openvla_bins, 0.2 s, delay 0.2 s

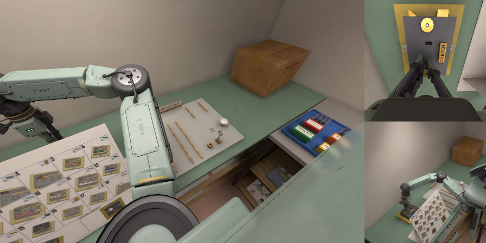R -494 81 521, 0 68 74, 51 63 -58, 7. Base. Head -30 48. Camera 535, 0 -67 -74

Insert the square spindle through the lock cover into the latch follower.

128 129 129 128 128 128 0 128 128 128 128 128
